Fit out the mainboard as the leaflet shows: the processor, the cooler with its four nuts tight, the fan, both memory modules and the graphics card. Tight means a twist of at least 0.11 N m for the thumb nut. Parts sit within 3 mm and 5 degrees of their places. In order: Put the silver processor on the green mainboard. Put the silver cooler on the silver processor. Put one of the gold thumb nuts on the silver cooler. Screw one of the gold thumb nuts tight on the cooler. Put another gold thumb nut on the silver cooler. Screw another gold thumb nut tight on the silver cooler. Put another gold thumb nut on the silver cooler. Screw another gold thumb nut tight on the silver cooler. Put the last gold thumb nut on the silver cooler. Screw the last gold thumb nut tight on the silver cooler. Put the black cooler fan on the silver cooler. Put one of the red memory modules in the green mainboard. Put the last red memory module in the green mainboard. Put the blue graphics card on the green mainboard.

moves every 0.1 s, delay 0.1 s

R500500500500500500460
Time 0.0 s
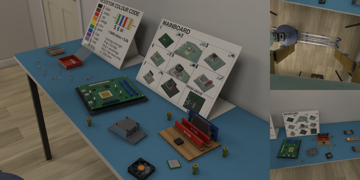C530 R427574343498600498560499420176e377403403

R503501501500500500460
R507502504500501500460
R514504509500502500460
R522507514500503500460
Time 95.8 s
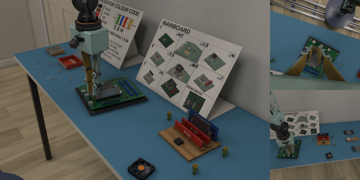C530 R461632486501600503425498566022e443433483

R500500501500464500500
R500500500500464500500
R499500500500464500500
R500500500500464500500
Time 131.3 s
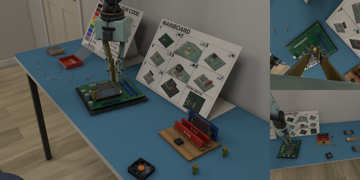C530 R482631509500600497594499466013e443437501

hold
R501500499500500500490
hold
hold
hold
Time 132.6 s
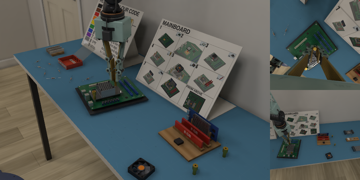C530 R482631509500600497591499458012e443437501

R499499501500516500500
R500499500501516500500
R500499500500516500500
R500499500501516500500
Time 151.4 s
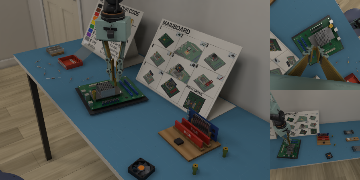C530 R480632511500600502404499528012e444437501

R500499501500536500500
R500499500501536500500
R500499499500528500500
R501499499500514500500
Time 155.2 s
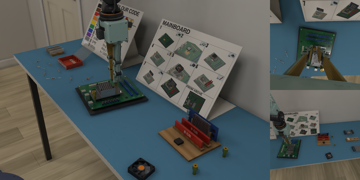C530 R481632509500600498550499413022e443437501

R500500500500488500500
hold
hold
hold
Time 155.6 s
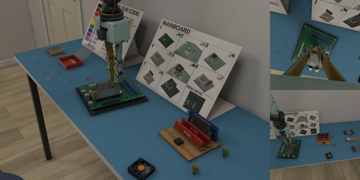C530 R481632509500600498564499423022e443437500

R500500500500501500478
hold
hold
hold
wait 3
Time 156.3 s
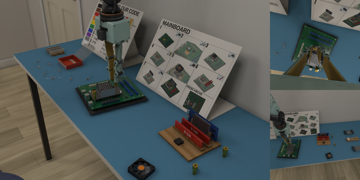C530 R481632509500600498563499423021e443437500

hold
R500500500
hold
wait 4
R500500500500504500500
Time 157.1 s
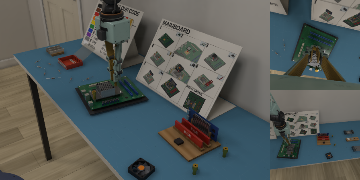C530 R481632509500600498563499423012e443437500

R500500500500517500500
R500500500500530500500
R500500500500536500500
R500500500500536500500
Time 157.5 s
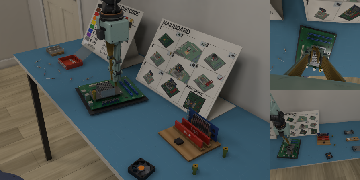C530 R481632509499600498544499410012e443437501

R500500500500536500500
R500500500500536500500
R500500500500536500500
R500500500500536500500
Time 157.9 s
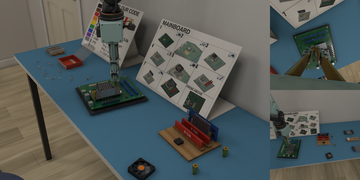C530 R481632509498600499493498400012e443437501

R500500500500536500500
R500500500500536500500
R500500500500536499500
R500500500500536499500
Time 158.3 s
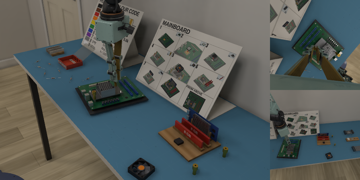C530 R480632510498600500443498418012e443437501

R500500500500536500500
R500499500501536500500
R500499500501536500500
R500499500500536499500
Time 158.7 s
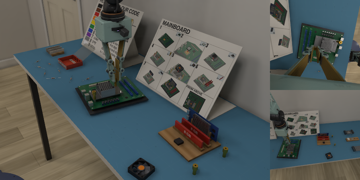C530 R480632510498600501410498457012e444437501

R500499500500535500500
R500499500500536500500
R500499500500536500500
R500499500500536499500
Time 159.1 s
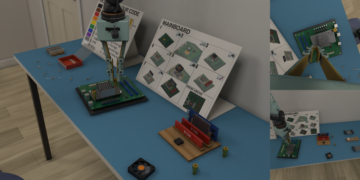C530 R480632511499600502400499508012e444437501

R499499500500536499500
R500499500500536500500
R500499500500536500500
R500499500500529500500
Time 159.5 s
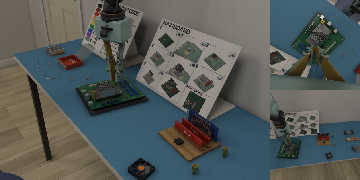C530 R481632511500600502418499558012e444437501

R500499500500515500500
hold
R500499500500500500500
hold
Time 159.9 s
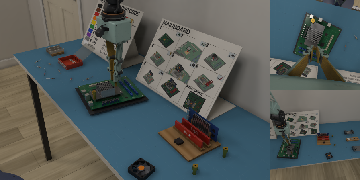C530 R481632511500600502436499577012e444438501

R500500500500500500514
R500500500500500500509
hold
hold
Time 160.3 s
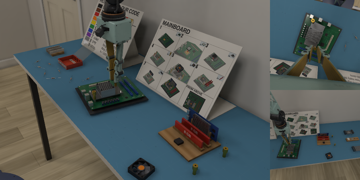C530 R481632511500600502436499577027e444438501

hold
hold
hold
R500500500500493500500
R500500500500480500500
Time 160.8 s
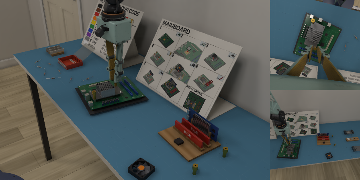C530 R481632511501600502436499577022e444438501

R500500500500469500500
R500500500500464500500
R500500500500463500500
R500500500499464500500
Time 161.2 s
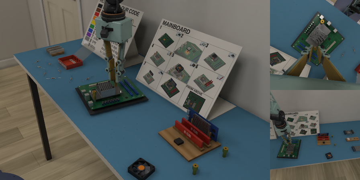C530 R481632511500600502412499547022e444438501

R500500500499464500500
R500500500500464500500
R500500500500464500500
R500500500500464500500
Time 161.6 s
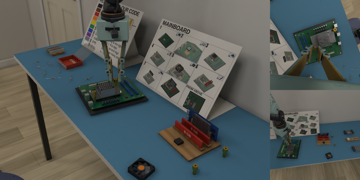C530 R480632511499600501400499496022e444437502

R500500500500464500500
R500500500500464500500
R500500500500464500500
R500500500499464500500
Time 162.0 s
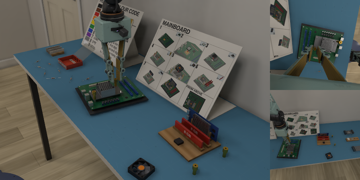C530 R480632510499600500416499446022e443437501

R500499500499464500500
R500500501500465500500
R500500500500465500500
R500500499500464500500
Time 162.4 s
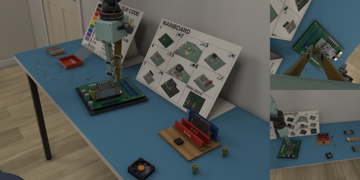C530 R480632510499600499454499411022e443437502

R500500500500464500500
R500500500500464501500
R500500500500464501500
R500500500500464500500
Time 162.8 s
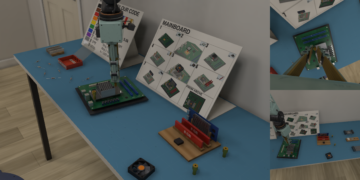C530 R481632509499600499505499400022e443437501

R500500500500464500500
R500500500500464500500
R500500500500473500500
hold
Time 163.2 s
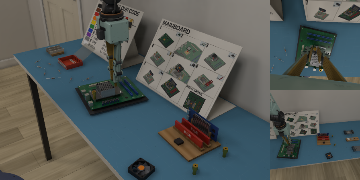C530 R481632509500600498555499416022e443437500

R500500500500498500500
hold
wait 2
R500500500500500500478
hold
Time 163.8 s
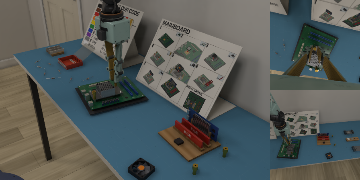C530 R481632509500600498564499423022e443437500

hold
hold
hold
hold
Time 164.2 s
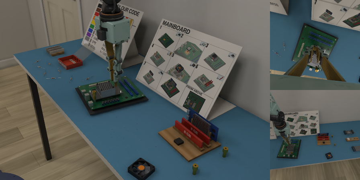C530 R481632509500600498564499423012e443437500

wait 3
R500500499500503500500
R500500499500516500500
R500500500500529500500
R500500500500536500500
R500500500500536500500
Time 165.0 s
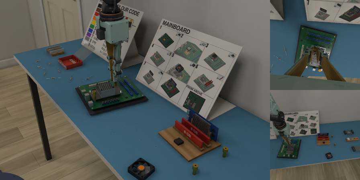C530 R481632509500600498546498411012e443437501

R500500500500536500500
R500500500500536500500
R500500500500536500500
R500500500500536500500
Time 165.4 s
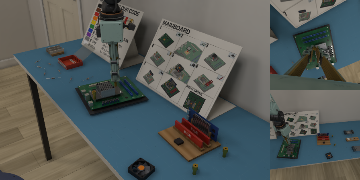C530 R481632509499600498494498400012e443437501

R500500499501536499500
R500500500500536499500
R500500500500536500500
R500500500500536501500
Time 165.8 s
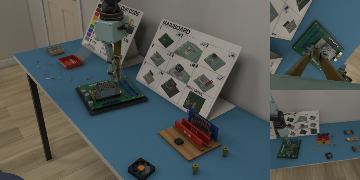C530 R480632510499600499445499417012e443437502

R500500500501536500500
R500500500500536499500
R499500500500536499500
R499500501500536500500
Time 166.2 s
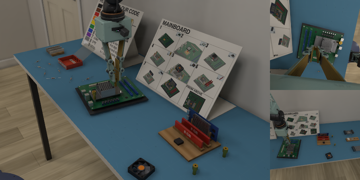C530 R480632510498600500410499456012e443437502

R500500500501536500500
R500500500500536500500
R500500499500537500500
R500500500500536499500
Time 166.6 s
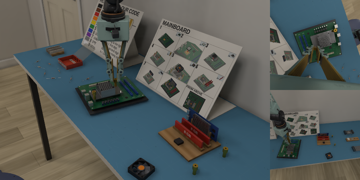C530 R480632511499600501400499507012e444438501

R500500500500536499500
R500500500500536500500
R500500500500536500500
R500500500500530500500
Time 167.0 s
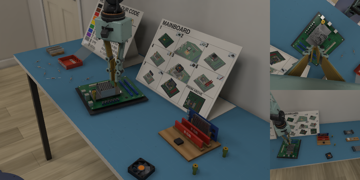C530 R481632511500600501417499556012e444438501

R500500500500517499500
hold
hold
R500500500500500500514
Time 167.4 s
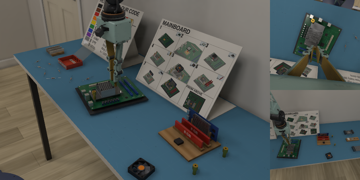C530 R481632511501600501436499577012e444438501

R500500500500500500509
hold
hold
hold
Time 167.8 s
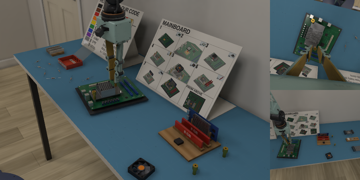C530 R481632511501600501436499577022e444438501

hold
hold
R500500500500495500500
R500500500500481500500
R500500500500469500500
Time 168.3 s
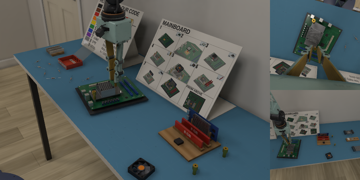C530 R481632511501600501432499574022e444438501

R500500500500464500500
R500500500500464500500
R500500500500464500500
R500500500500464500500
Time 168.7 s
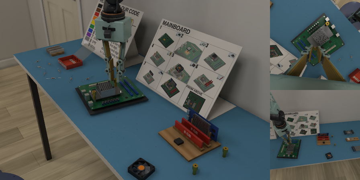C530 R480632511500600502405499530022e444437501

R500500500500464500500
R500500500499464500500
R500500500500464500500
R500500501500464500500
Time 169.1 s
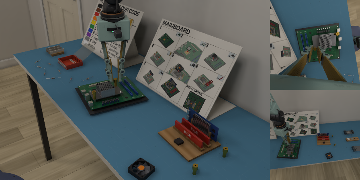C530 R480632510499600501402499478022e443437501

R500500500500465500500
R500500500500464500500
R501500500500464500500
R501500500500464500500
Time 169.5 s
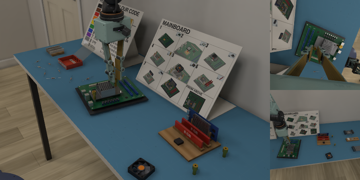C530 R480632510499600500427499432022e443437501

R500500500500465500500
R500500500500464500500
R500500500500464500500
R500500500499464500500
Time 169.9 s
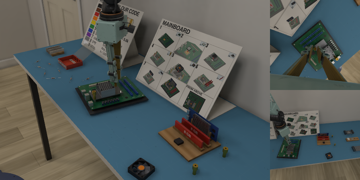C530 R480632509499600500471499404022e443437501

R499500500499464500500
R499500500500464500500
R500500500500464500500
R500500499500464500500
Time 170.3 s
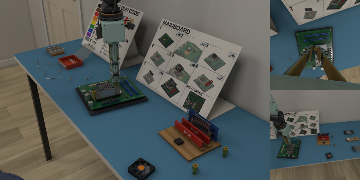C530 R481632509499600498523499403022e443437501

R500500500500464500500
R500500500500472500500
R500500500500486500500
hold
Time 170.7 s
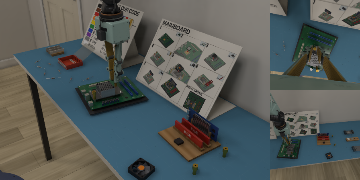C530 R481632509500600498563498423022e443437500

hold
hold
hold
R500500500500500500478
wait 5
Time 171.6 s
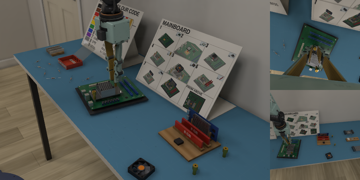C530 R481632509500600498564498423022e443437500

hold
hold
hold
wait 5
R500500500500508500500
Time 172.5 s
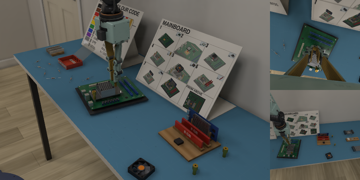C530 R481632509500600498564498423012e443437500

R500500500500522500500
R500500500500533500500
R500500500500536500500
R500500500501536500500
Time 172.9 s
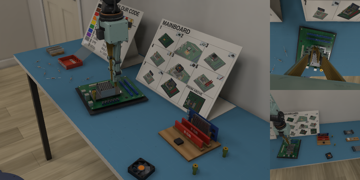C530 R481632509500600498540498409012e443437501

R500500500501536500500
R500500500500536500500
R500500500500536500500
R500500500501536500500
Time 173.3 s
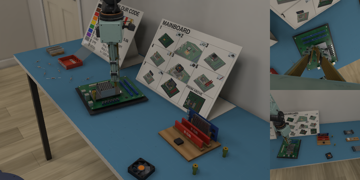C530 R480632509499600498489498401012e443437501

R500500500501536500500
R500500500500536500500
R501500500500536499500
R500500500500536499500
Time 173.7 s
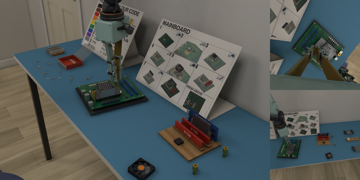C530 R480632510498600499440499420012e443437502

R500500500500536500500
R501500500501536500500
R500499500501536500500
R500499500500536499500
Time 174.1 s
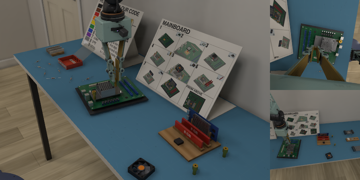C530 R480632510498600501408499460012e444437501

R500499501499536499500
R500499501500536500500
R500499500501537500500
R500499499501537499500
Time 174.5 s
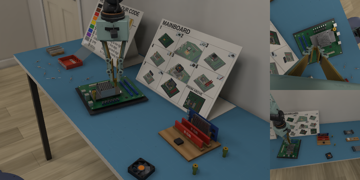C530 R480632511499600501401499512012e444438502

R500499499500536499500
R500499499499536500500
R500499501499535501500
R499499501500526500500
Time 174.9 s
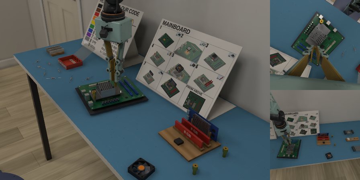C530 R481632511500600501421500561012e444438501

hold
hold
hold
R500500500500500500514
